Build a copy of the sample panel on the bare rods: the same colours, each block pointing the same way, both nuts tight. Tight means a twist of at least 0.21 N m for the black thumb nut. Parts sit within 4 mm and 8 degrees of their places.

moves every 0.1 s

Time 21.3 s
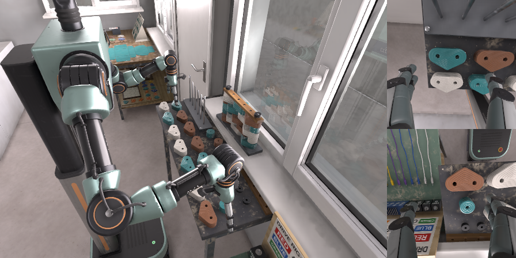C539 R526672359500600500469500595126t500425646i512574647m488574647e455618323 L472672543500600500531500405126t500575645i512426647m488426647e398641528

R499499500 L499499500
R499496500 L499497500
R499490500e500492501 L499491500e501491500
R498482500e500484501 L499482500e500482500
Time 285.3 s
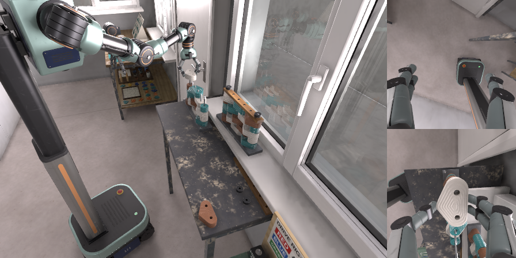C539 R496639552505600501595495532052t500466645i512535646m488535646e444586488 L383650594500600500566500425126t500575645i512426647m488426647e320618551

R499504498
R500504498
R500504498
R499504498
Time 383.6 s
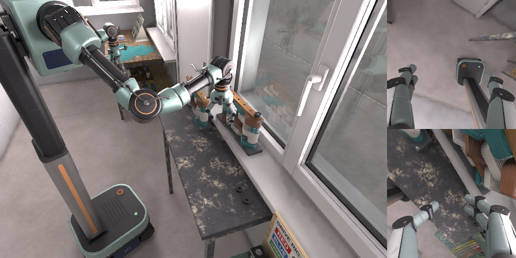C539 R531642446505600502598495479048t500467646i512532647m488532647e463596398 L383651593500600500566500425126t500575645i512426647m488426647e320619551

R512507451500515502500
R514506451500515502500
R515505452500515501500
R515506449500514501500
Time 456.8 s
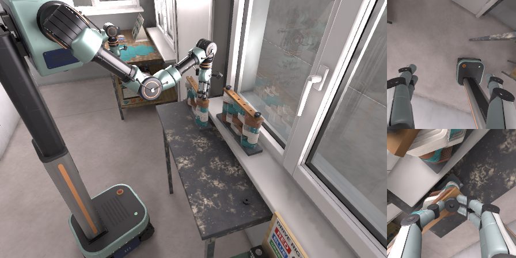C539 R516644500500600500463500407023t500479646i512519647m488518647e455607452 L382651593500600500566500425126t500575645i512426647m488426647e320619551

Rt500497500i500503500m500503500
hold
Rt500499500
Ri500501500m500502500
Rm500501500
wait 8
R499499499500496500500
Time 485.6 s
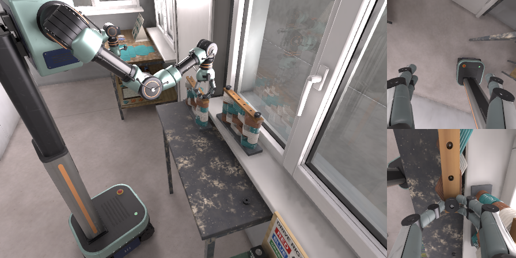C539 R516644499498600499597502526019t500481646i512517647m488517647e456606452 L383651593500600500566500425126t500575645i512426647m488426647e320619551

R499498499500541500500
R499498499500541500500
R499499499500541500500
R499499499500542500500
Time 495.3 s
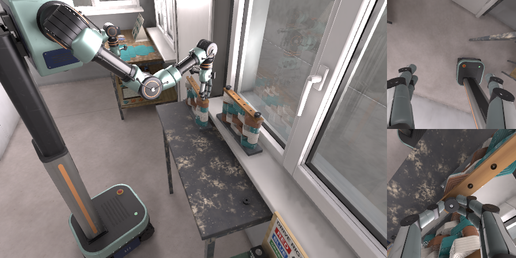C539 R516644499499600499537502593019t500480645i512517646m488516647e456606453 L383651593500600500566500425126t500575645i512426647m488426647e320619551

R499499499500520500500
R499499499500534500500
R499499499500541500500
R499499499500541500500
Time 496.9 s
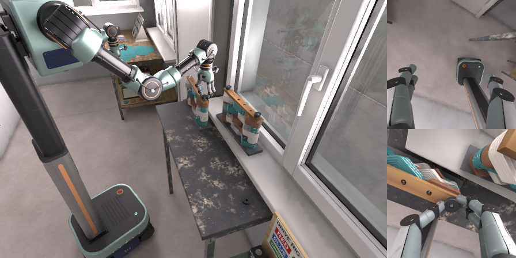C539 R516645499499600501572502431019t500480645i512517646m488516647e456607452 L383651593500600500566500425126t500575645i512426647m488426647e320619551

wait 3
Rt500507498i500495499m500495499
Rt500502500i500499500m500499500
Rt500499500i500501500m500501500
Rt500498500i500502500m500502500
Rt500498500i500502500m500503500
hold
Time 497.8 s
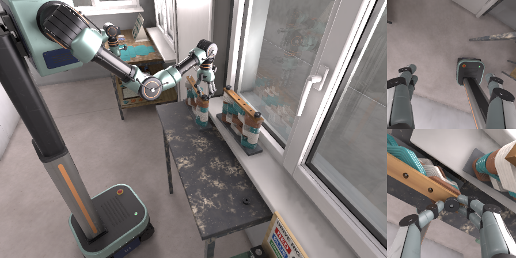C539 R516645499498600501581502441025t500477646i512520647m488519647e456607452 L382651593500600500566500425126t500575645i512426647m488426647e320619551

hold
Rt500501500m500501500
hold
hold
hold
hold
Rm500501500
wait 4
R499499499500496500500
R499499499500485500500
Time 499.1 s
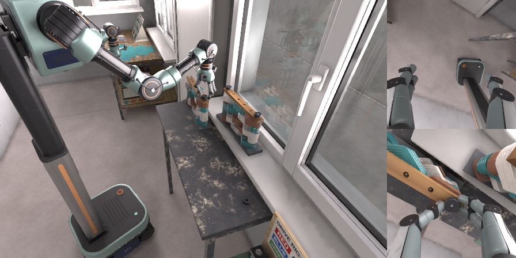C539 R516645499498600501584502445025t500478646i512520647m488520647e456607452 L382651593500600500566500425126t500575645i512426647m488426647e320619551

R500499499500474500500
R500499499500469500500
R499499499500468500500
R499499499500468500500t500500499
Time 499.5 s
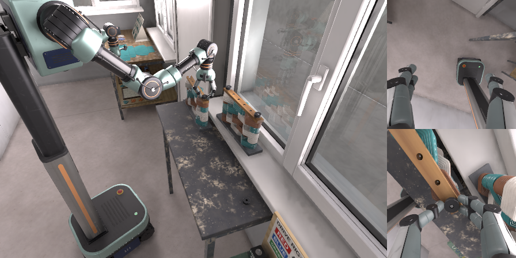C539 R516645499498600500599502486025t500478646i512520647m488520647e456606452 L382651593500600500566500425126t500575645i512426647m488426647e320619551

R499499499501472500500
R500499499501483500500
Ri500501500m500501500
Rm500502500
hold
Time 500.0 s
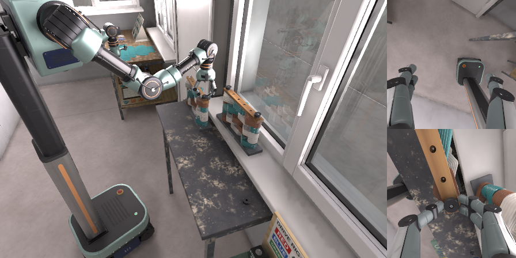C539 R516645499498600500600502507026t500477645i512521647m488521647e456606452 L382651593500600500566500425126t500575645i512426647m488426647e320619551

hold
R499499498
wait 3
Rt500504501i500494500m500495500
hold
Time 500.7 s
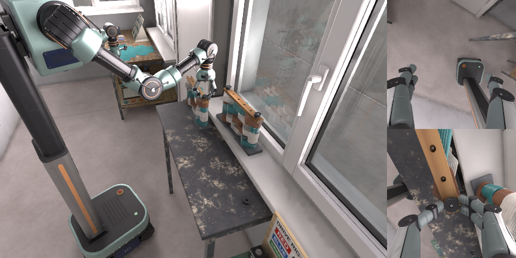C539 R516645499498600500600502507025t500478645i512520647m488521647e456606452 L382651593500600500566500425126t500575645i512426647m488426647e320619551

Rt500499500i500494500m500495500
Rt500502499i500498499m500498499
Rt500506498i500496498m500495498
Rt500511497i500493497m500493497
Rt500512496i500492497m500492497
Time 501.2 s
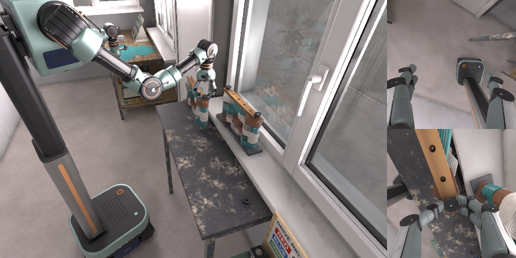C539 R516645499498600500600502507020t500479645i512517647m488517646e456606452 L383651593500600500566500425126t500575645i512426647m488426647e320619551

Rm500494498
hold
hold
Rt500508498i500494498m500496499
Rt500507498
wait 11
R500499499500501500500
R500499499500505500500
R499499499500509500500
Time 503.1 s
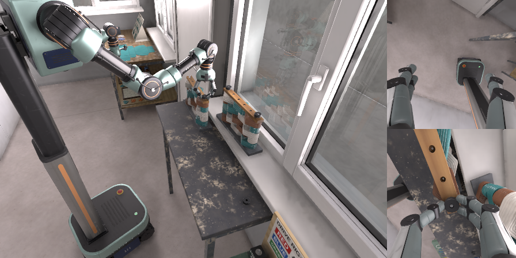C539 R516645499498600500600502504020t500480646i512517647m488517646e456606452 L382651593500600500566500425126t500575645i512426647m488426647e320619551

R499499499500511500500
R499499499500511500500t500508497
R499499499500511500500t500509497i500493498m500495499
R499499499500511500500t500510496i500492497m500494498
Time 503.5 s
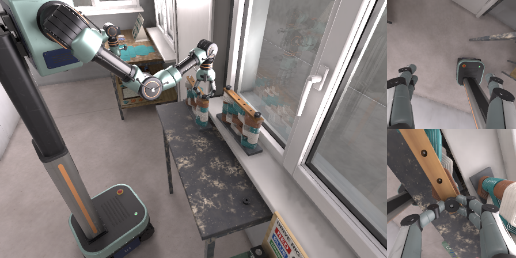C539 R516645499498600500599502488020t500480645i512517647m488517646e456606452 L383651593500600500566500425126t500575645i512426647m488426647e320619551

R499499499500512500500
R499499499500512500500
R500499499500511500500
R499499499500511500500
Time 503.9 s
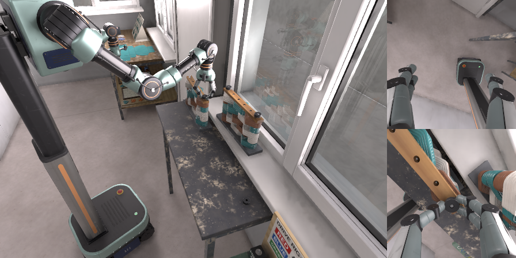C539 R516645499498600500596502472019t500480645i512517646m488517646e456606452 L383651593500600500566500425126t500575645i512426647m488426647e320619551

R499499499500512500500
R499499499500497500500
hold
hold
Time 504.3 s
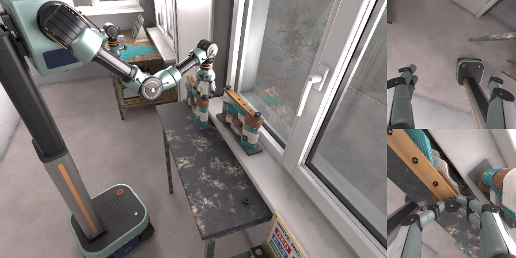C539 R516645499498600500596502470019t500480645i512517646m488517646e456607452 L382651593500600500566500425126t500575645i512426647m488426647e320619551

hold
hold
Rt500506498i500495498m500496499
Rt500501500i500499500m500499500
Rt500499500i500501500m500501500
Rt500498500i500502500m500502500
Ri500502500m500502500
Rt500499500
hold
Ri500502500m500501500
Rm500502500
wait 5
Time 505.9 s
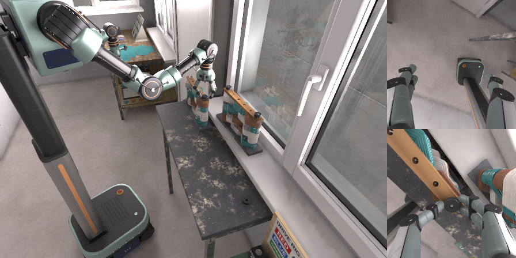C539 R516645499498600500596502470026t500478645i512521647m488521646e456606452 L382651593500600500566500425126t500575645i512426647m488426647e320619551

R499499499500498500500
R499499499500491500500
R500499499500486500500
R500499499500483500500
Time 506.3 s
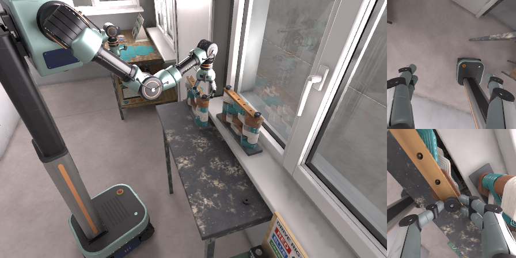C539 R516645499498600500599502484026t500478645i512521647m488521646e456606452 L382651593500600500566500425126t500575645i512426647m488426647e320619551

R499499499500482500500
R499499499500482500500
R499499500500485500500
R499499500501492500500
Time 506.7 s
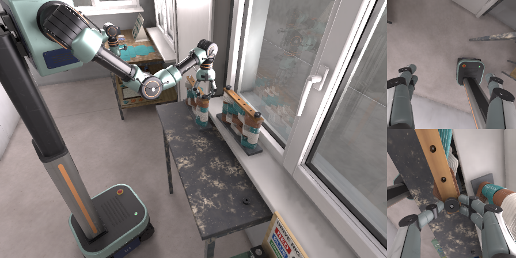C539 R516645499498600499600502508027t500477645i512521647m488521646e456606453 L382651593500600500566500425126t500575645i512426647m488426647e320619551

hold
R500499498500500500500
hold
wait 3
Rt500505500i500495500m500496500
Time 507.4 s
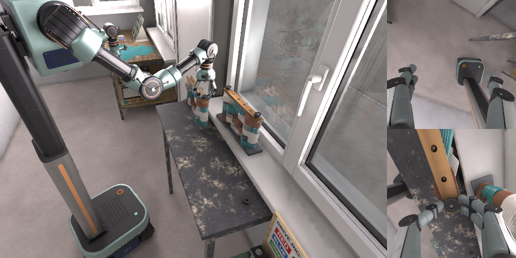C539 R516645499498600500600502508027t500477645i512521647m488521646e456606452 L382651593500600500566500425126t500575645i512426647m488426647e320619551

hold
Rt500499500i500495500m500496500
Rt500499499i500499499m500499500
Rt500508497i500494498m500496499
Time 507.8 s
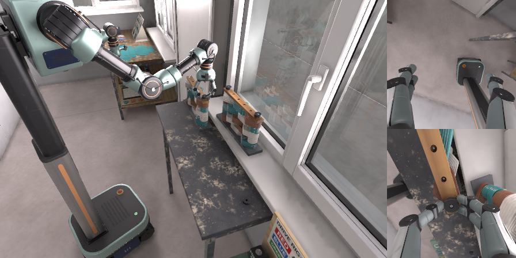C539 R516645499498600500600502508024t500477646i512518647m488518646e456606452 L382651593500600500566500425126t500575645i512426647m488426647e320619551

Rt500517495i500489496m500490497
Rt500524491i500483494m500485494
hold
hold
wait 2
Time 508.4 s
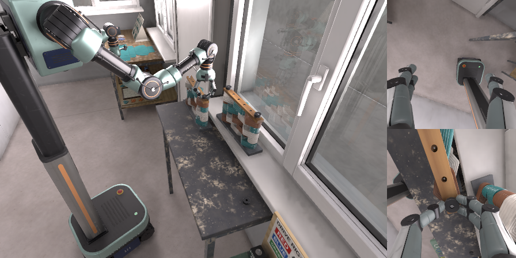C539 R516645499498600500600502508019t500481645i512517646m488517646e456606452 L382651593500600500566500425126t500575645i512426647m488426647e320619551

hold
hold
hold
hold
hold
R499499499
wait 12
R499499499500501500500
R499499499500505500500
R499499499500509500500
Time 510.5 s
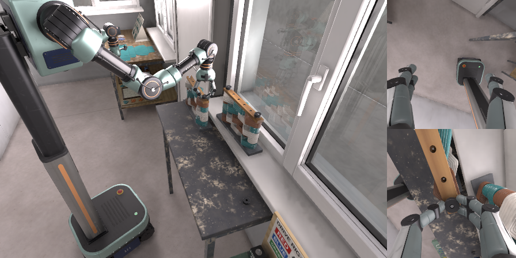C539 R516645499498600500600502504019t500481645i512517646m488517646e456606452 L382651593500600500566500425126t500575645i512426647m488426647e320619551

R500499499500511500500
R500499499500512500500
R499499499500512500500
R499499499500511500500
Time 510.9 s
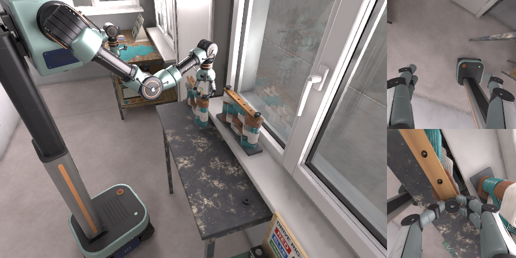C539 R516645499498600500599502487019t500481645i512516646m488518646e456606452 L382651593500600500566500425126t500575645i512426647m488426647e320619551

R499499499500511500500
R499499499500512500500
R499499498500512500500
R499499498500512500500
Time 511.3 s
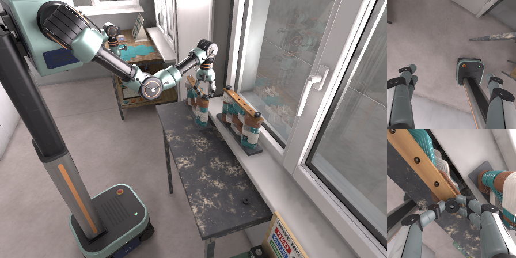C539 R516645499498600500596502471018t500481645i512516646m488518646e456606452 L383651593500600500566500425126t500575645i512426647m488426647e320619551

R499499498500511500500m500484494
R500499498500511500500
R500499498500512500500
R499499499500512500500
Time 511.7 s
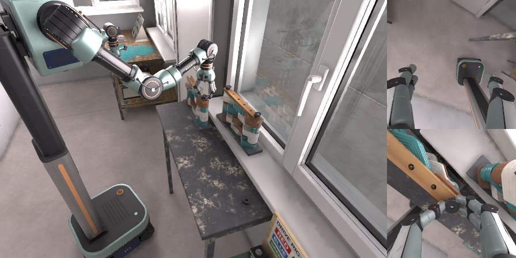C539 R516645500498600501590502456018t500481645i512515646m488518646e456606452 L382651593500600500566500425126t500575645i512426647m488426647e320619551

R499499498500512500500
R499499499500511500500
R499499499500511500500
R499499499500512500500
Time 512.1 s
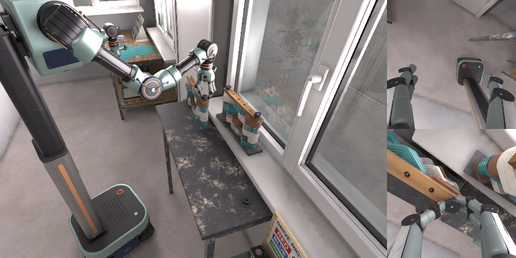C539 R516645500498600501582502443018t500481645i512515646m488518646e456606452 L383651593500600500566500425126t500575645i512426647m488426647e320619551

R499499499500512500500
R499499499500512500500
R499499499500497500500
hold
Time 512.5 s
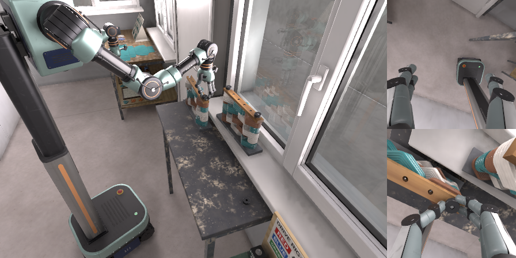C539 R516645500498600501579502439018t500482645i512515646m488518646e456606452 L382651593500600500566500425126t500575645i512426647m488426647e320619551

hold
Rt500519492m500485495
hold
Rt500512495i500491497m500490497
Rt500503499i500498499m500498499
Rt500499500i500501500m500501500
Rt500498500i500502500m500502500
Rt500497500i500503500m500503500
hold
Ri500502500m500502500
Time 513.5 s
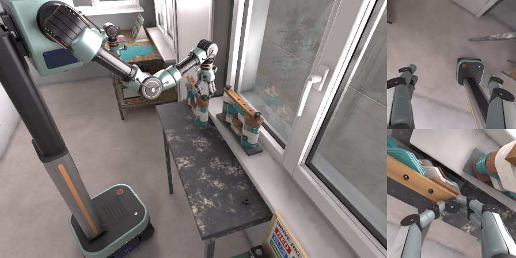C539 R516645500498600501580502440021t500480645i512518646m488520646e456606452 L383651593500600500566500425126t500575645i512426647m488426647e320619551

Rt500499500i500503500
Rt500498500i500503500m500501500
Rt500499500
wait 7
R499499499500496500500
R499499499500484500500
